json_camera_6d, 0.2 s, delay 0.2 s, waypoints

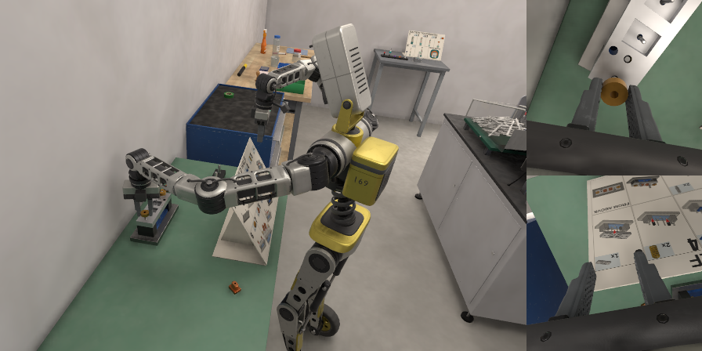R -9 -154 1338, -9 83 55, -14 53 -83, 44. L -407 125 1182, -9 83 54, 98 -2 19, 28. Base. Camera 910, 9 -83 -55
{"right": {"position": [-0.009, -0.154, 1.338], "rotation": [0.986, 0.154, -0.065, -0.139, 0.533, -0.834], "gripper": 0.044}, "left": {"position": [-0.407, 0.125, 1.182], "rotation": [-0.169, -0.552, 0.817, 0.981, -0.016, 0.191], "gripper": 0.028}, "base": [0.000, 0.000, 0.000]}

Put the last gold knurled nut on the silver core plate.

{"right": {"position": [-0.009, -0.154, 1.338], "rotation": [0.985, 0.162, -0.068, -0.145, 0.532, -0.834], "gripper": 0.044}, "left": {"position": [-0.407, 0.130, 1.186], "rotation": [-0.164, -0.561, 0.811, 0.982, -0.012, 0.190], "gripper": 0.018}, "base": [0.000, 0.000, 0.000]}
